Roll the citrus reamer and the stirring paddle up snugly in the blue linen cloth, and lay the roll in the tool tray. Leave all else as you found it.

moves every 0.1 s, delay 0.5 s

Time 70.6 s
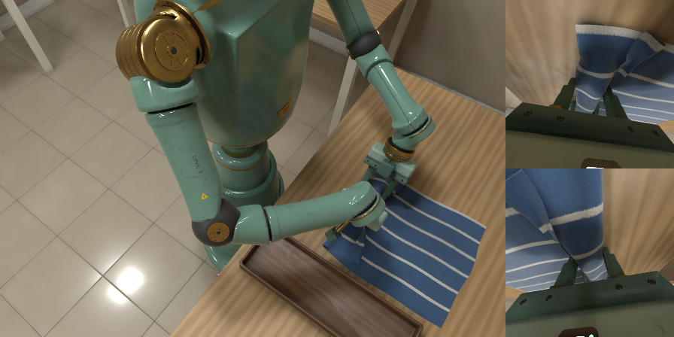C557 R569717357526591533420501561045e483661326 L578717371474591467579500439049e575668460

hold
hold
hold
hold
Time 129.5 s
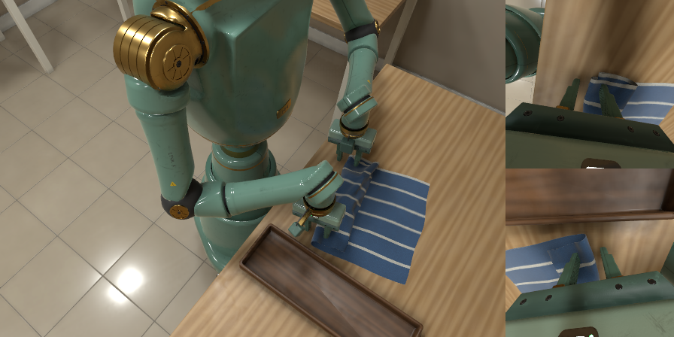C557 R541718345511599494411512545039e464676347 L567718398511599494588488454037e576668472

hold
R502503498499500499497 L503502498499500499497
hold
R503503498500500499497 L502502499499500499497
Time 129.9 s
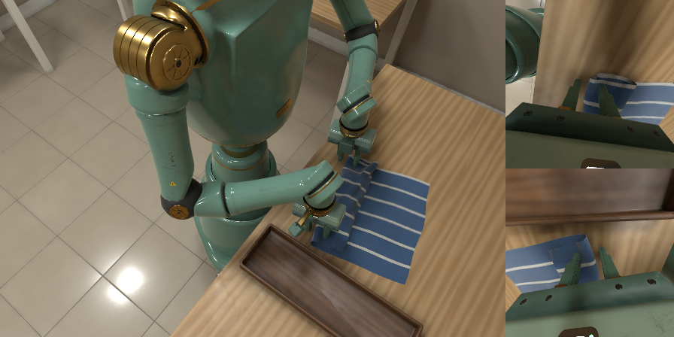C557 R541718345511599494411513545035e464676347 L567718398511599494588487454033e576668472

R503503498500500499495 L502502499500500499495
R503502498500500499495 L502502499500500500495
R503502498500501500495 L503502499500500500495
R503502498500501500495 L502502499500499500495
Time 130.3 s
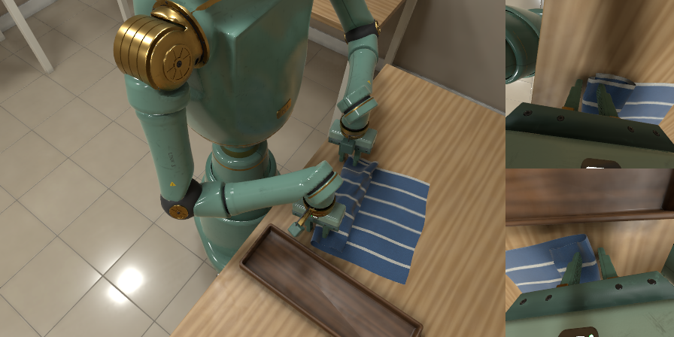C557 R541718345512599494412513545031e463676347 L567718398511599494588487454028e577668472

R502502499500500500495 L503502499500499500500
R502502499500500500495 L502501499500500501495
R502502499500500500495
R502502499500500500495 L502501498500500501497
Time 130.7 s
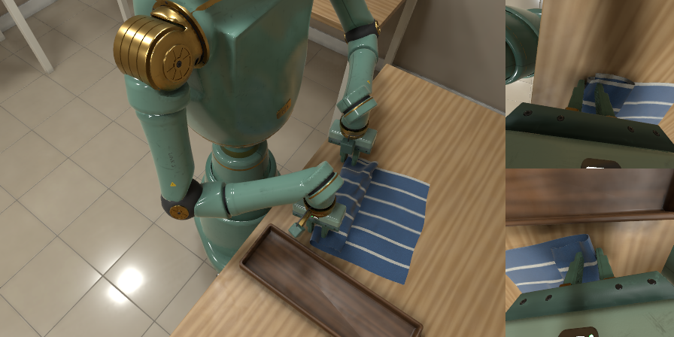C557 R541718345511599495411513545024e464676346 L568718398511599494588487454021e577668472

R502502500500500500496
R502502500500500500497 L501501499500500501497
R501502499501500501497 L501501499
L501502500501500501500
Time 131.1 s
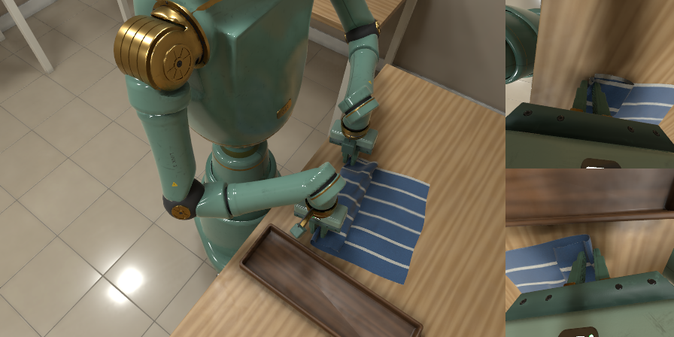C557 R541718345510599495412512545016e465676346 L568718398510599494588488454011e577668472

hold
R500502500 L500502500501500500497
R500502500500500501497
hold
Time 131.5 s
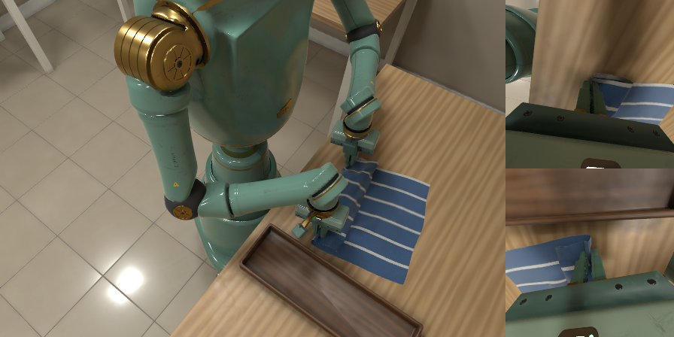C557 R542718345510599495412511545008e465676347 L569718397509599494588489454002e577667471

L501502500500500501504
hold
hold
hold
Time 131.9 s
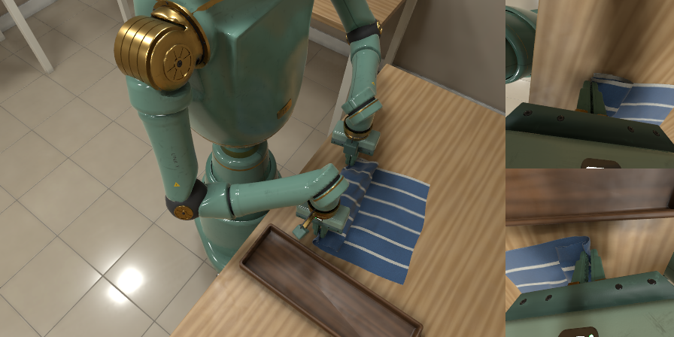C557 R542718345510599495412511546007e466676346 L569718397509600495588490454002e577667471

L500502500
hold
hold
L500501500
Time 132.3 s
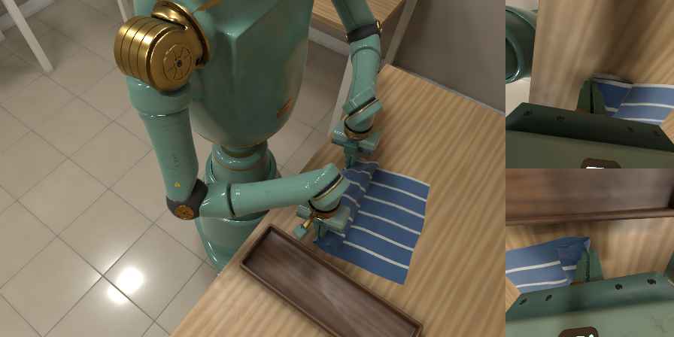C557 R542718345509599495412510546002e466676347 L569718397508600495588490454002e577667471

R500500500 L501499500
R501498499501500501500 L501497500
R501495499 L501494500501500501500
R501492499501500502500 L501491499501500502500
R502489500 L501489499501500502500
R503487499501500502500 L503488498501500502500
R504487498501500503500 L505487497501500502500
R505487497502500503500e515499504 L507488497501500503500
R506488497502500503500 L508489496502500503500
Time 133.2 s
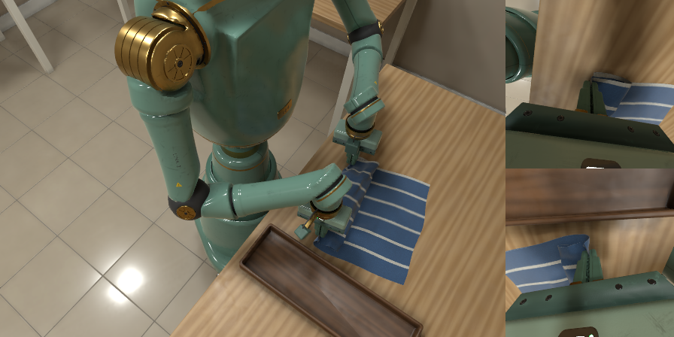C557 R543717344508600496411509546002e467676346 L569717397507600496588492454002e578667471

R508489497501500503500 L509490496502500503500
R509490496501500504500e517493491 L510490495502500503500
R510492495502500504500e517489482 L511491495502500503500
R511493494502500504500e515487478 L511492494502500504500
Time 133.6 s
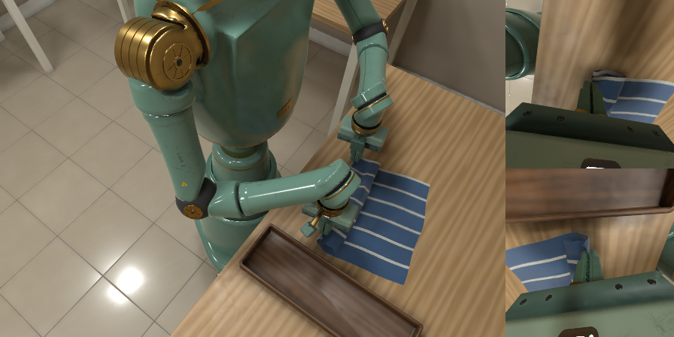C557 R544712344504600498411505546002e471675347 L571712396504600497588495453002e580665469

R511494494502500503500e515486478 L511494494502500504500
R511495494502500503500e515486479 L512495494501500503500
R512496495502500503500e515485482 L512496494501499503500
R512497494502500503500e516484484 L512497494502499504500
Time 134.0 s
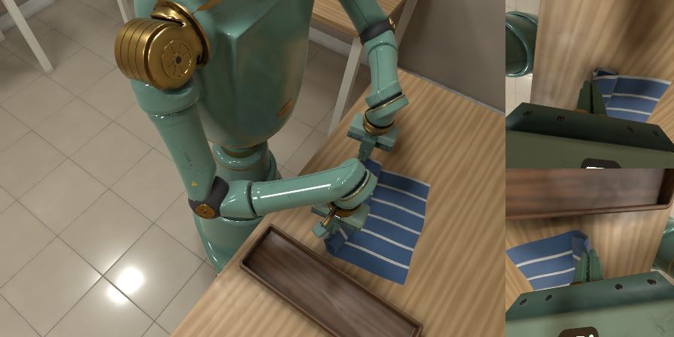C557 R548707342499600500411499546002e478674346 L575707394500600500588500453002e584662466

R512498494502500503500e516485487 L512498494502500503500
R512499494502500503500 L512499494501500503500
R513499494502500503500 L512500494501500503500
R513500493501500503500 L513501494501500503500
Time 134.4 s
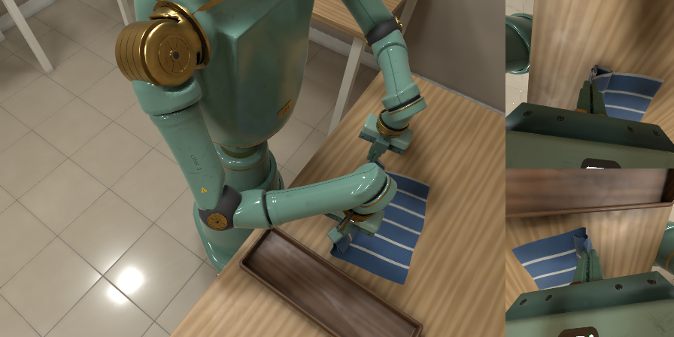C557 R552705339494600503411493546002e484668337 L580705392494600503588506454002e587660462

R512502493501500502500 L513502494501500503500
R512503494501500502500 L512502494501500502500
R512504494501500502500 L512503494502500502500
R512504494501500502500 L512505494502500502500
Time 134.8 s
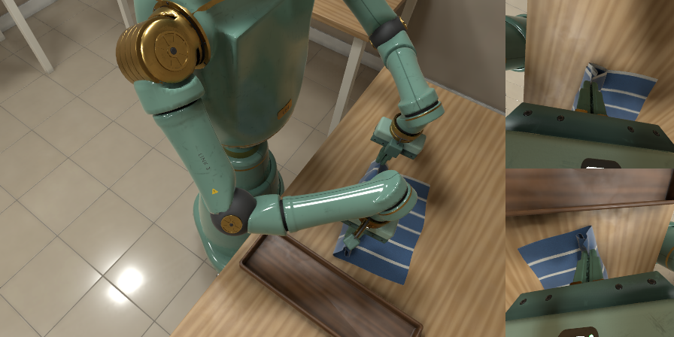C557 R558705337489599506412488545002e491662332 L585704389489599505588512454002e588658459

R510505495501500502500 L511506494501500502500e496501489
R508505495 L509505495500500501500
R507504497500500501500 L506505497500500501500
R505503497 L506504498
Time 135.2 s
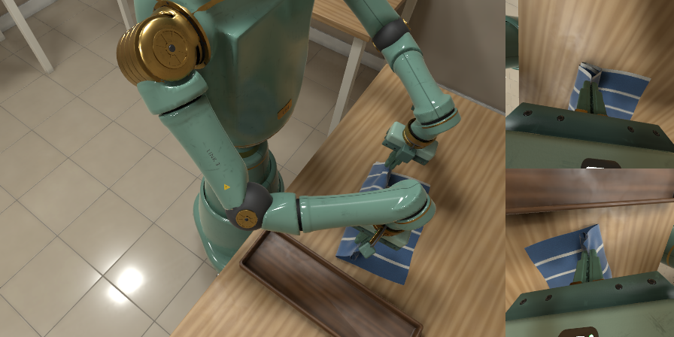C557 R563706334485599508412483545002e498659333 L590705386485599507587516454002e589656455

R504502498500500500500 L504502499
R502501499 L502501499500500500500
R501500500
R500500500
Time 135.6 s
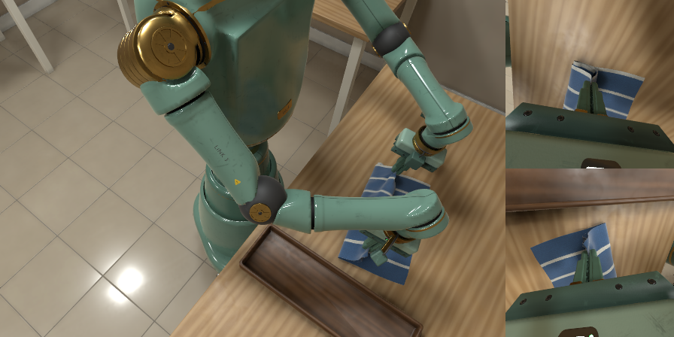C557 R567708332482598509413480545002e505656335 L595708384482598509587520455002e588656450

hold
hold
hold
R501504499 L501503499
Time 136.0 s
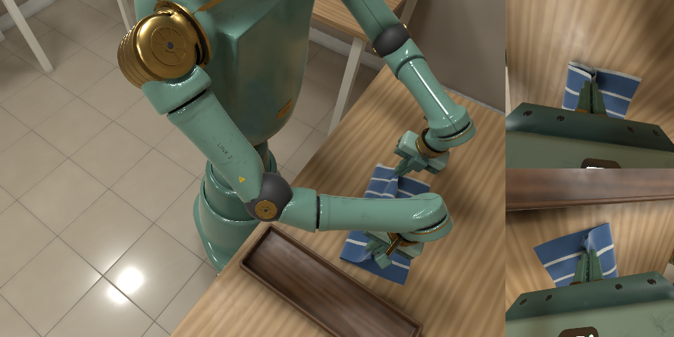C557 R569709331482598509413479545002e507654336 L596709383482598509587521455002e588656449

R502508499 L502507499
R502510500 L502510499
R500510500 L500511500500500500500
R498509501 L498510501
R497508502 L497509501
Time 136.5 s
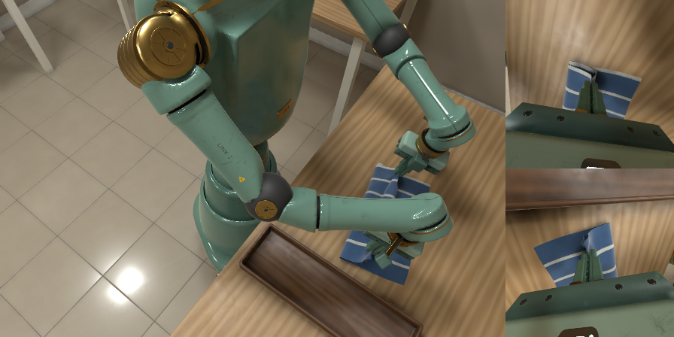C557 R569709331482598509413480545002e507654336 L596709383482598509587520455002e588656448

R497506502 L496506502
R497504502 L496503502
hold
R499500500
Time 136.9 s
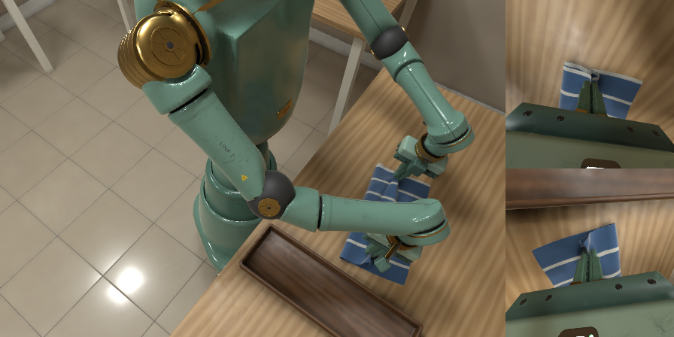C557 R569714330482598509413479545002e508654337 L597714383481598509587521455002e586656447

hold
L500500500
R499499500500500500514 L500500500500500500514
R500499500
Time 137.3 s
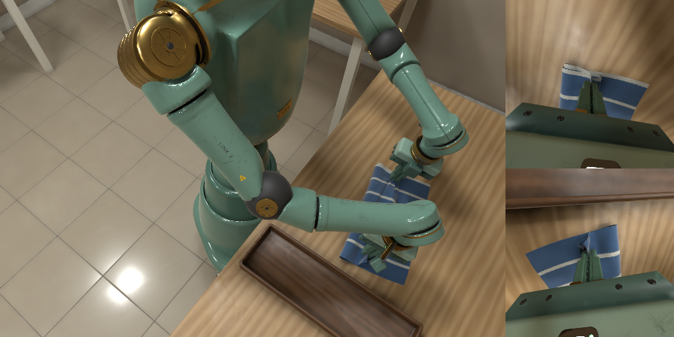C557 R568716331482598509413479545002e507655337 L595716383482598509587521455002e585658448

L500499500
R501497500 L501497500
R501494500499500498500 L501494500499500498503
R500490500498500496500 L500489500498500496500
R498486500497500495505 L499486501497500494500
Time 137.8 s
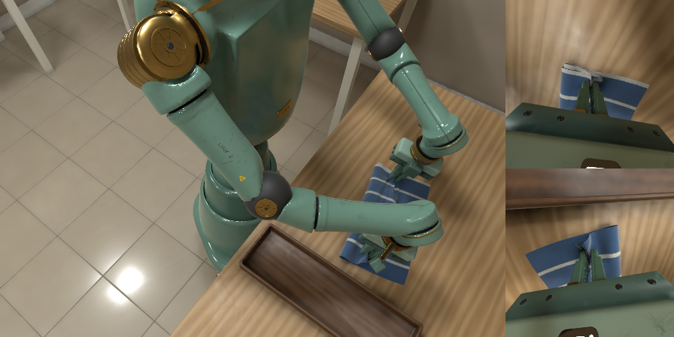C557 R568716331482598509413480545016e507655337 L596716383481598509587521455016e585658448

R496483502497500493500 L496483502497500493500
R493482504496500492503 L493482504496500492505
R489484506496500492500 L489483506496500492500
R486486507496500492503 L487486507496500492503
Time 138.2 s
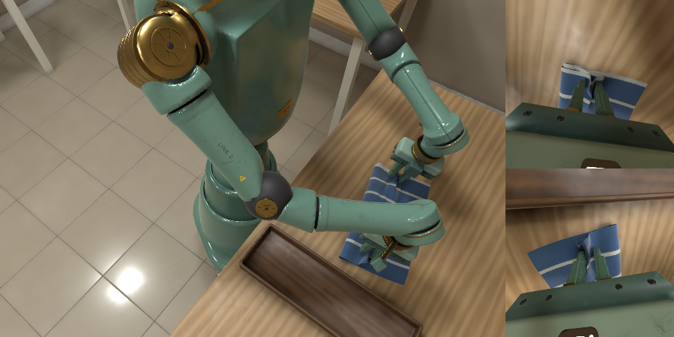C557 R569715331483598509413481545016e507655337 L596715383482598509587520455019e586657448

R485489508496500492500 L485489508496500492500
R484492508496500492500 L484493508496500492500
R485496507496500493500 L485497507497500493500e493508512
R488499506497500494500 L488499506497500494503
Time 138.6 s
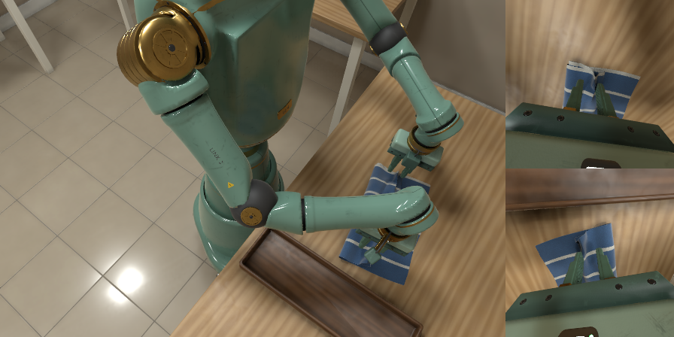C557 R567708332493600504411492546024e499659334 L595708384492600503588508454024e587658454

R492501504498500496500 L492500504498500496500
R495501503499500497506 L495500503499500497500
hold
R499500500500500500497 L499500500
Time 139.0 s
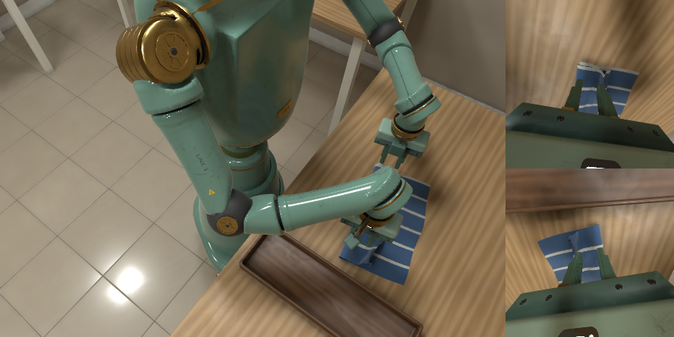C557 R561703335505600497411506546027e488663332 L589703387505600497589494454027e587659461

hold
hold
hold
hold
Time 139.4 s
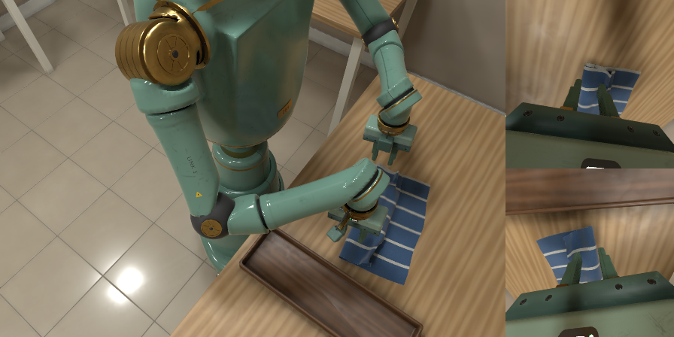C557 R558703337512599494412514545033e481666332 L585703389512599494588487454030e585661464

B502500500
B507500500
R500500500 B514500500
B519500500
B521500500
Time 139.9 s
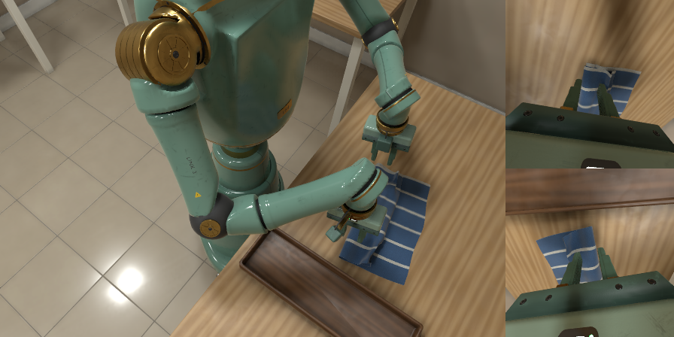C557 R558703337512599494412514545030e481666332 L585703389512599494588486454030e585661463

B519500500
B515500500
B508500500
hold
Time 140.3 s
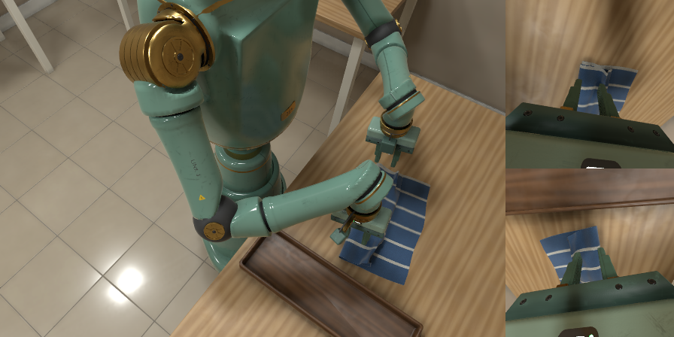C557 R560703334513599494412514545030e483666330 L588703387512599494588486454030e587661462

hold
hold
hold
R503500499 L503500499
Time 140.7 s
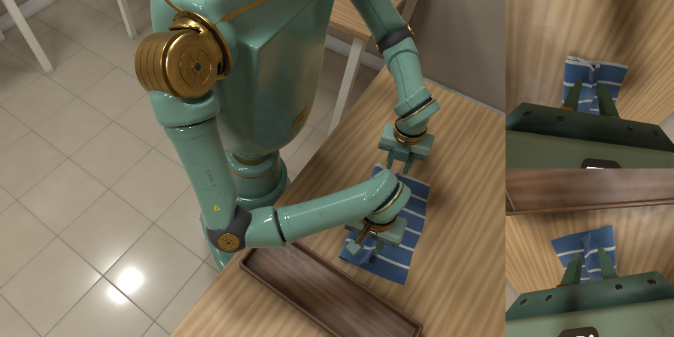C557 R567703330512599494412514545030e489666325 L594703382512599494588486454030e593661457

R505500498500500501500 L505500497500500501500
R510500496501500501500 L509500495501500502500
R516501494501500502503 L514501492501500502500
R523503493501500503500 L519504488501500502500
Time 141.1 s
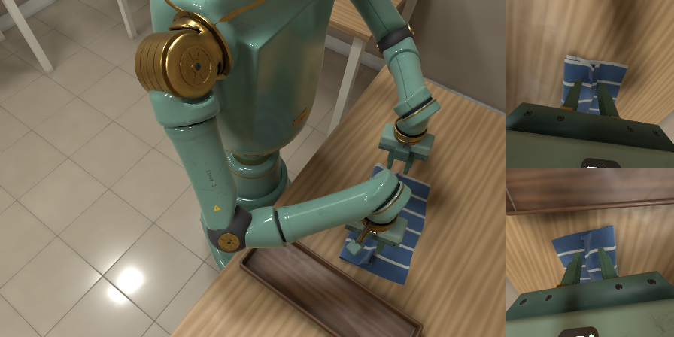C557 R566703330512599494412514545030e490666325 L594703382512599494588486454030e594661457

R527505494502500503496 L522506486501500503500
R528507495502500503500 L522509485502500504500
R527509496502500503500 L520510485501500504503
R523512497501499503500 L517513487501500503500
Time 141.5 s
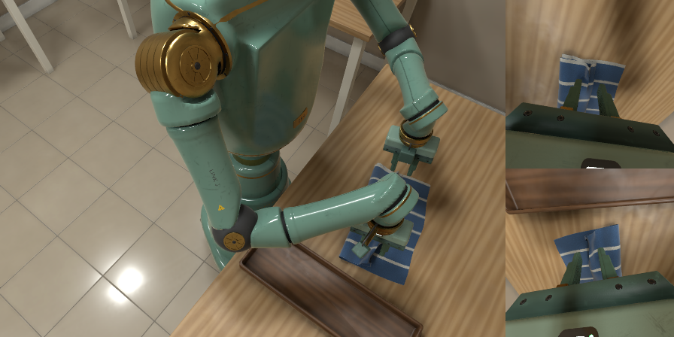C557 R570704328511599495412512546031e492665325 L597703381510599495588489454030e595661455

R519514498501499503500 L513514489501500503496
R513514499501500502500 L508514493501500503500
R507513500501500501503 L505512496
R503510500501500501500 L502509499500500501500
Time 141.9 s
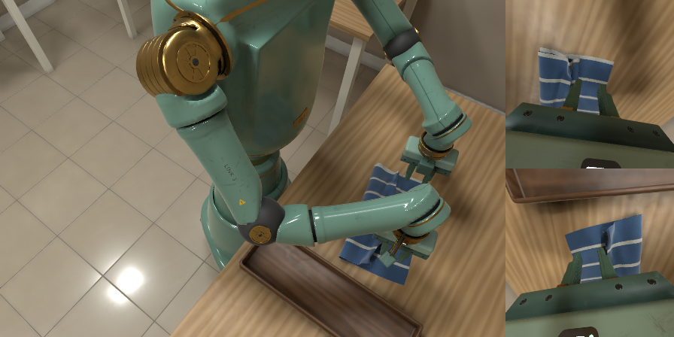C557 R581706326505600497411506546029e504661327 L606707374505600497589494454030e596659449

R501506500500500501496 L499506500
R500502500500500500500 L499502500500500500500
hold
L500499500
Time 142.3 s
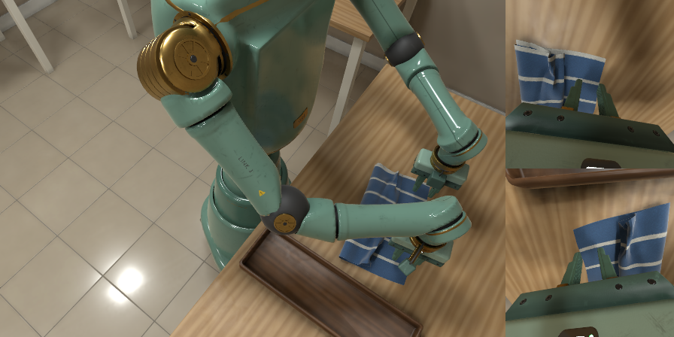C557 R588712325501600500411501545031e515656330 L611713370500600499589500454029e595657442

hold
hold
hold
R500503501 L500503500
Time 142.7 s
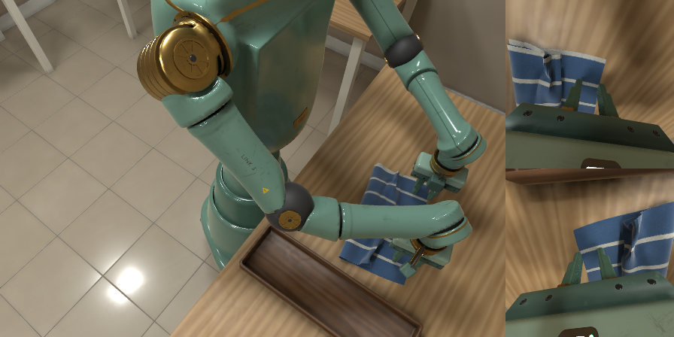C557 R589715325500600500411500545028e517655331 L611715370499600500589500454029e594658441

R500506500 L500506500
R500507500 L499508500
R500507500 L499507500
R499506501 L499505500
R499504500 L500504500
hold
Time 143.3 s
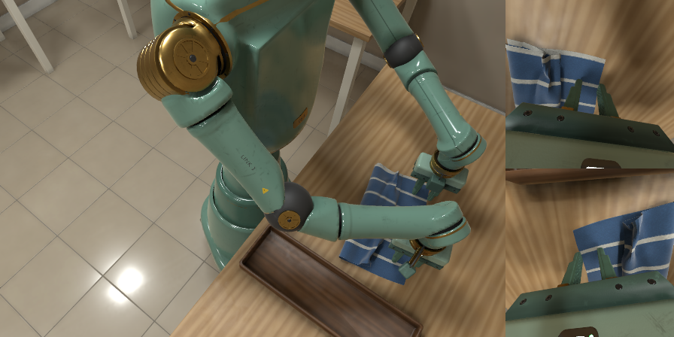C557 R589716325500600500411500545028e517655331 L611716370500600500589500454029e594658441

R500502500500500500495 L499503501500500500495
R499502500
R498502501500500500495 L498503501501500500495
L498503502
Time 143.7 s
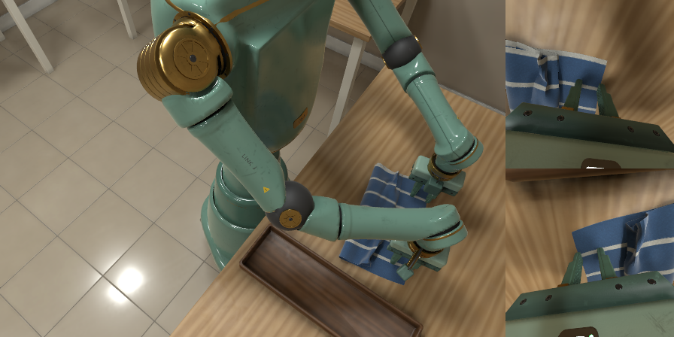C557 R589719325500600500411500545028e517655332 L611718370500600500589500454029e593658441

R498502501500500501496 L498503502500500501496
R497502501 L498503502
R497502501500500500496 L498503502500500500496
R497502501 L497503502
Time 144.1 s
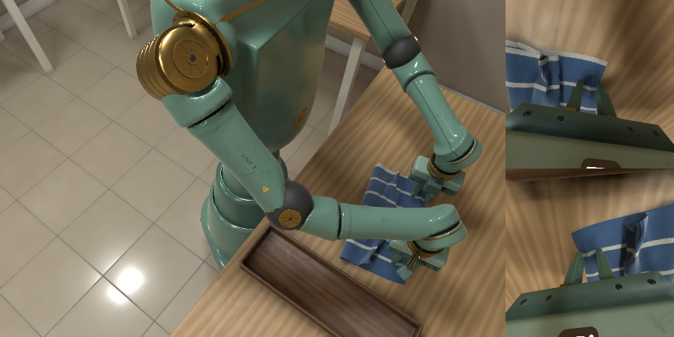C557 R589719325500600500411500545019e517655332 L611718370500600499589500454019e593658441

R497502501500500500497 L497503502501500500497
L497503503
R498502501500500501497 L498503502500500501497
R497502501 L497503502
